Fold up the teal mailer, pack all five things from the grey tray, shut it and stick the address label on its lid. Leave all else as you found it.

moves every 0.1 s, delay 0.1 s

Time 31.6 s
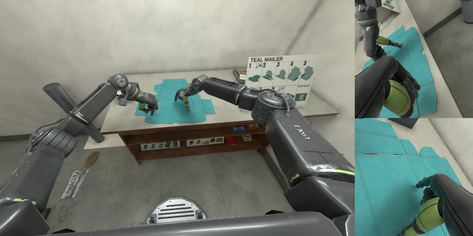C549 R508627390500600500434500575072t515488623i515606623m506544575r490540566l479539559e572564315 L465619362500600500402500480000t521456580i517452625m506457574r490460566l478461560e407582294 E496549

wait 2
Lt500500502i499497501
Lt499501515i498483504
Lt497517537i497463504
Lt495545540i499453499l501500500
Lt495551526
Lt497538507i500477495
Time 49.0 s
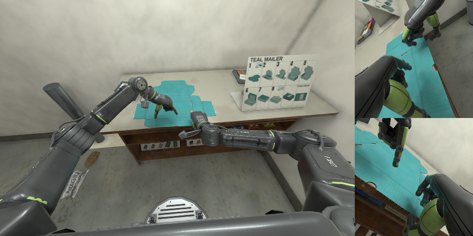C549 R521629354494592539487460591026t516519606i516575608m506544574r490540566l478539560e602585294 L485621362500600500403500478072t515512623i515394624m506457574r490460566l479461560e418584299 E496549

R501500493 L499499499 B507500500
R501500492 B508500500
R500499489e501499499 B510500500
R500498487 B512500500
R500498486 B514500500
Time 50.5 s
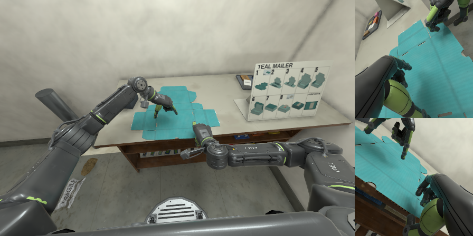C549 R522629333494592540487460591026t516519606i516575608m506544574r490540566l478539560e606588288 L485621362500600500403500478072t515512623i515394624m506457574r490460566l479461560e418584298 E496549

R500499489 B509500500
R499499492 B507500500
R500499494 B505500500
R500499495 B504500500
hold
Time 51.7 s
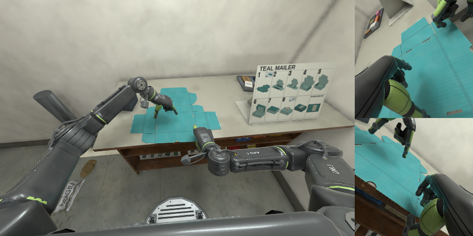C549 R523630329494592539487460591026t516519606i516575608m506544574r490540566l478539560e606589287 L485621362500600500403500478072t515512623i515394624m506457574r490460566l479461560e418584299 E496549

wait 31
R499500500501500500500 L500501498
R499501500502500500500 L501503498500501500500
R498503500503500500500 L503505498500502500500
R498504501504500500500 L505506498500503500500
R498504502505500501500 L505507498
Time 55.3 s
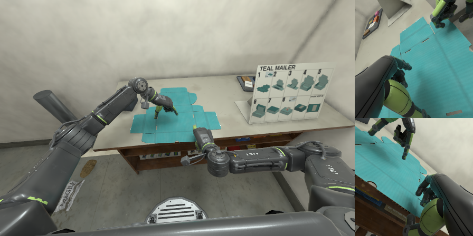C549 R523630330494591542487458590026t516519606i516575608m506544574r490540566l478539560e606590287 L486622361500600500402500479072t515512623i515394624m506457574r490460566l479461560e418585299 E496549

R498504501504500501500 L504507497500502500500
R498504501502500500500 L504507497500502500500
R498504501 L505507497500502500500
R499505501 L505507498500503500500
R500505500 L504506498
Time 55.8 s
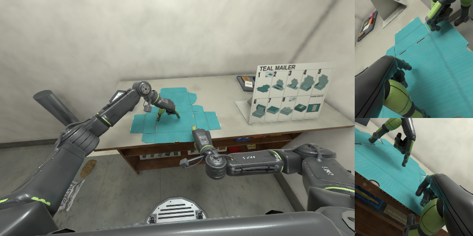C549 R522633331493588546487453587026t516519606i516575608m506544574r490540566l478539560e605592286 L488627360500600500401499483072t515512623i515394624m506457574r490460566l479461560e421586299 E496549

R500503500 L503504498501502499500
R500501499 L502502498
R500500499 L501500499
hold
hold
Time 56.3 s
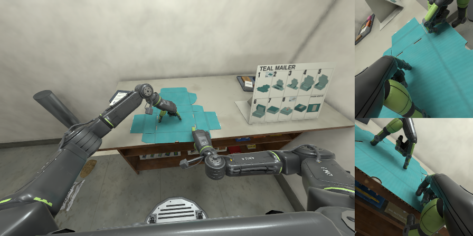C549 R522635331493588546487453587026t516519606i516575608m506544574r490540566l478539560e605593285 L490629360500600500401500486072t515512623i515394624m506457574r490460566l479461560e422588299 E496549

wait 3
L499501499
L499504499
L500506499
L500507499
L499508498
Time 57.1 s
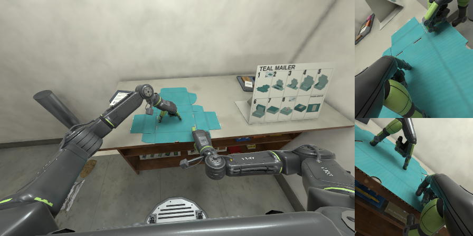C549 R522635332493588547487453587026t516519606i516575608m506544574r490540566l478539560e605593286 L490630361500600501401500486073t515514622i515394624m506457574r490460566l479461560e423588299 E496549

L498509498
L498510499t500498501
Lt501497501
hold
Lt500496501i501500500
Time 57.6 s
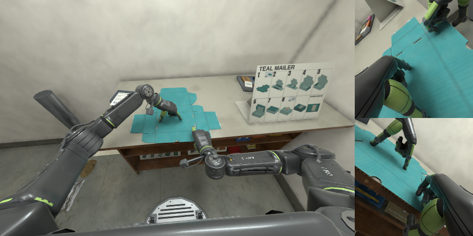C549 R522635332493588547487453587026t516519606i516575608m506544574r490540566l478539560e604593286 L491630361501600501401501486073t515514622i515395624m506457574r490460566l479461560e423588300 E496549

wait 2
L498511498499500501500t500496502
hold
Li501501500
R500500501 Lt500495502i501502501
R500500503 Li501503501
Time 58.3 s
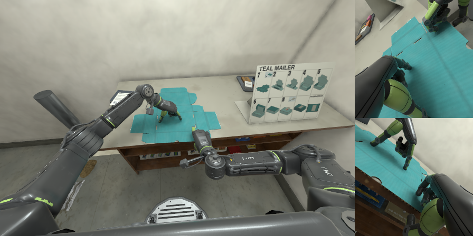C549 R522635332493588547487453587026t516519606i516575608m506544574r490540566l478539560e605593286 L491630361500600501401500486073t515514622i515394623m506457574r490460566l479461560e423588300 E496549

R499499504 Li501505502
R499499504 Lt500494502i501506502
Li501507502
R499499502 Li501507502
R499500503 Lt500493502i501508502
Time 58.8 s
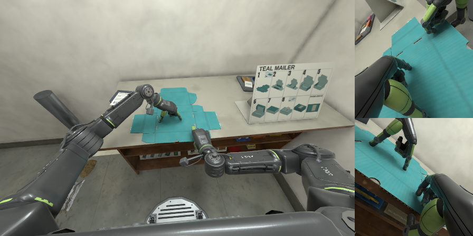C549 R522635333493588546487453587026t516519606i516575608m506544574r490540566l478539560e604593286 L491630361501600501401501486073t515514622i515395624m506457574r490460566l479461560e423588300 E496549

R500500504 Li501509502
R500500504 Lt500492502i501510502
L497511498i501511503
R499499502 Lt500491503i501512504
R499499503 Lt500490503i501513504
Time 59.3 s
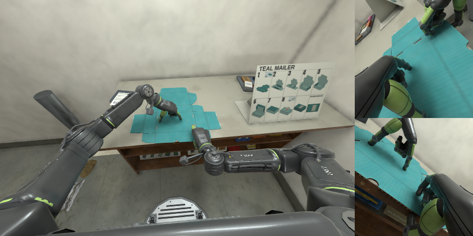C549 R522635335493588546487453587026t516519606i516575608m506544574r490540566l478539560e604593287 L491630361501600501401501486074t515515622i515395624m506457574r490460566l479461560e423588300 E496549

Li501513503
Lt500489503
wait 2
Lt501488503
hold
Lt501488504
Lt501487504
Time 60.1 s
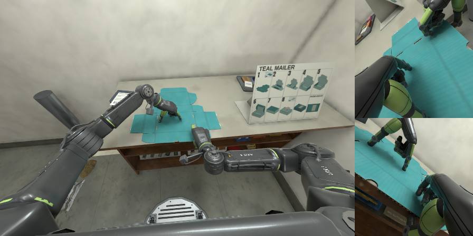C549 R522635336493588547487453587026t516518606i516575608m506544574r490540566l478539560e604592287 L491630361501600501401501486073t515514622i515396624m506457574r490460566l479461560e423588300 E496549

hold
hold
Lt501487504
hold
hold
Rt501501500 Lt500487504
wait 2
R499500500 Lt501486504
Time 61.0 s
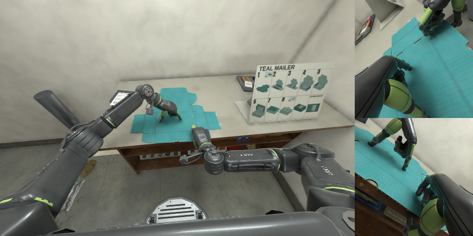C549 R522635336493588547487453587026t516518607i516575608m506544574r490540566l478539560e604592287 L491630361501600501401501486072t515513623i515396624m506457574r490460566l479461560e423588300 E496549

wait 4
R500499500
R501498500500501500500t499500500 Lt501485503
R501496499
R500495499
R500494500
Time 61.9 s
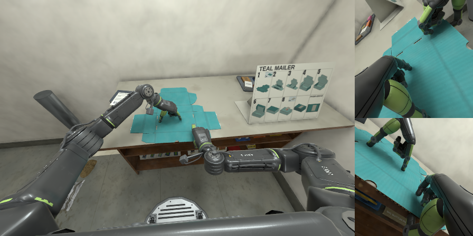C549 R522634335494588547488453587026t516519607i516575608m506544574r490540566l478539560e604592287 L491630361501600501401501486072t515513623i515396624m506457574r490460566l479461560e423588300 E496549

R500493501
R499492501 Lt501485504
R499492501t501500500
R499491502
R499490504
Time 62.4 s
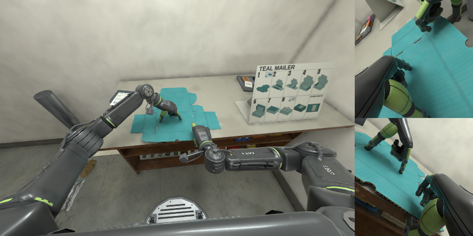C549 R522631336494588547488453587027t516518607i516575608m506544574r490540566l478539560e604591287 L491630361501600501401501486071t515512623i515396624m506457574r490460566l479461560e423588300 E496549

R499490506t500501499
R499491507t500502498
R499491507
R499490507t500503498
R499490507
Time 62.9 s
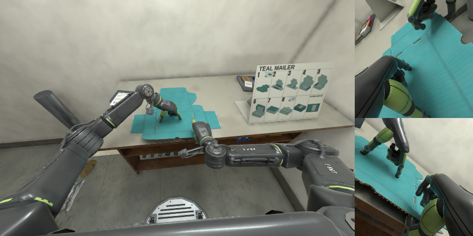C549 R522627338494588547488453587027t516517607i516575608m506544574r490540566l478539560e604590289 L491630361500600501401501486070t515512623i515396624m506457574r490460566l479461560e423588300 E496549

R499491506t501503498 Lt500486503
R499494504
Li502513503
hold
Li503513503
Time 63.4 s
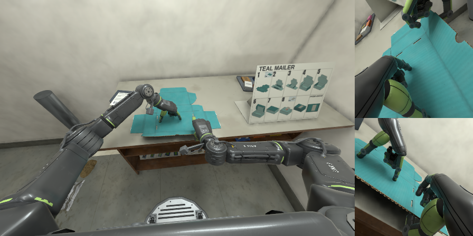C549 R522625340494588547488453587025t517519606i516575608m506544574r490540566l478539560e605588289 L491630361500600501401500486070t515512623i515396624m506457574r490460566l479461560e423588300 E496549

hold
hold
Rt500501500 Lt501487503
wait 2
Rt500501500 Lt500487503
Lt500488503
hold
Rt500501499 Lt500489502
Lt500490502
Rt499501499
Rt500501500 Lt500491502
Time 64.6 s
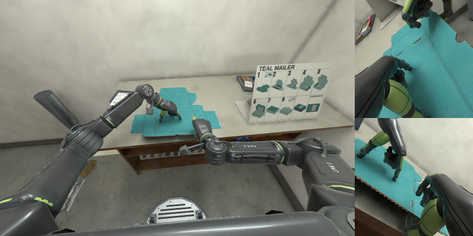C549 R522624340494588547488453587026t516518606i516575608m506544574r490540566l478539560e605588289 L491630361501600501401501486071t515513623i515397624m506457574r490460566l479461560e423588300 E496549

hold
Lt500491502
Rt500501499
Lt500492502
hold
Rt501501499
hold
Lt500493502
Rt502501499
hold
hold
Lt500494501i503511503
Lt499494501
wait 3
Rt502501500 L497512497
L497514497
Rt501501500 L497515497
Rt500501499 Li502512503
L497516497
Rt499501499
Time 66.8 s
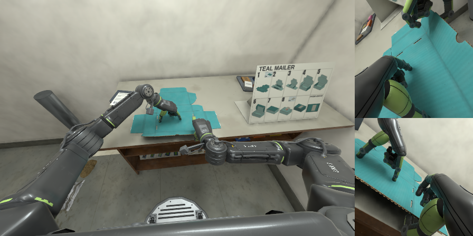C549 R522624340494588547488453587026t519518606i516575608m506544574r490540566l478539560e605588290 L491630361501600501401501485071t515513622i516397624m506457574r490460566l479461560e423588300 E496549

Rt500501499
Rt500501499
Rt500501499
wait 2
R498497504499502500500
R496495507498503500500
R495494509498503500500
R495494510498504500500e491497511
R496494509498504500500
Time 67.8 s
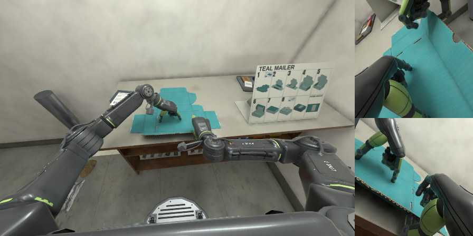C548 R521623342495589545491454589026t517518606i516575608m506544574r490540566l478539560e602589292 L491630362501600501401501486071t515513622i515397624m506457574r490460566l479461560e423588300 E496549

R496494509498504500500
R496494510498504500500t502501500
R497495510498504499500 Lt498495501i502512503
R497496509498504499500t503501500
R497497510499504500500t502501499
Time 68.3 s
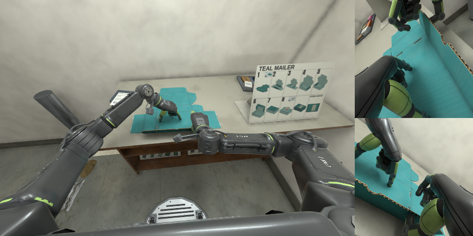C548 R520621346499591542497458590026t518518606i516575608m506544574r490540566l478539560e598587296 L491630362501600501401501486071t515513622i515397624m506457574r490460566l479461560e423588300 E496549

R496498511499504500500
R496498511498504500500t501502499
R496498511498503500500
R496498511498503500500
R497499511498504500500
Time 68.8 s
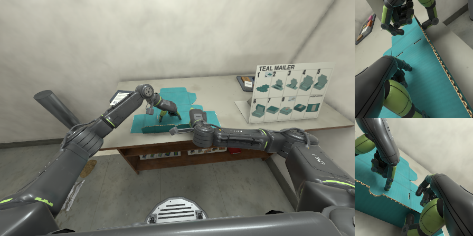C548 R519620350501592540502460592026t518518606i516575608m506544574r490540566l478539560e594588299 L491630362501600501401501485071t515513622i515398625m506457574r490460566l479461560e423588300 E496549

R498500510498504500500t500501499
R498500507
hold
hold
hold
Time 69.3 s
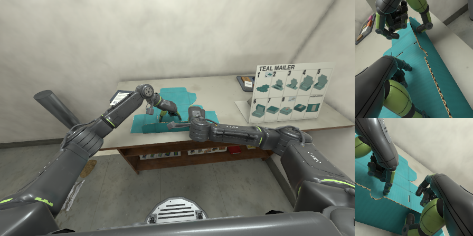C548 R518619353503593537506462592026t518519606i516575608m506544574r490540566l478539560e592588301 L491630362501600501401501486071t515513622i515397625m506457574r490460566l479461560e423588300 E496549

Lt499495501
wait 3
L497517497
Rt501501500
hold
Rt502501500
Rt501501500
hold
Rt500501500
hold
hold
R500501499t499501500
R500501496
R500501493
R501502492e501499500
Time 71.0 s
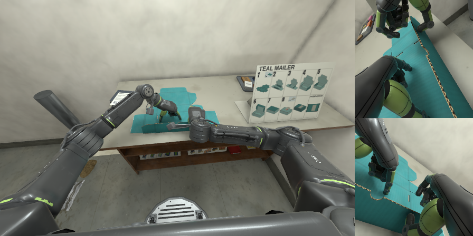C548 R518619352503593538506462592026t517519606i516575608m506544574r490540566l478539560e592588300 L491630361501600501401501486071t515513622i515397625m506457574r490460566l479461560e423588300 E496549

R501503492 Li503511503
R500503493t499500500
R500504493
R501504494
hold
